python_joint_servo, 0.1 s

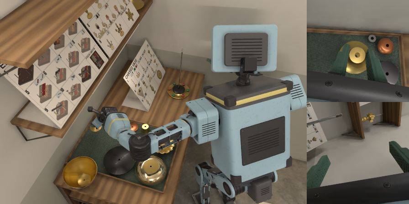R joints 63 26 -33 138 18 -34 -60, 477 -34 341, 62 70 34, -23 -25 94, 110. L joints 100 110 -83 99 67 -47 46, 377 752 107, 46 44 -78, 69 -72 0, 30. Torso joints 367. Base. Camera -591 700 1274, 64 -21 -74, -32 -95 -1
right.servo_j([1.094, 0.448, -0.570, 2.409, 0.308, -0.596, -1.042])
right.gripper.move(0.110)
left.servo_j([1.753, 1.919, -1.446, 1.731, 1.165, -0.822, 0.810])
left.gripper.move(0.030)
torso.move(0.367)
base.move(0.000, 0.000, 0.000)

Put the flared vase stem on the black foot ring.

right.servo_j([1.093, 0.449, -0.569, 2.410, 0.309, -0.595, -1.041])
left.servo_j([1.752, 1.929, -1.438, 1.755, 1.169, -0.826, 0.803])
left.gripper.move(0.000)
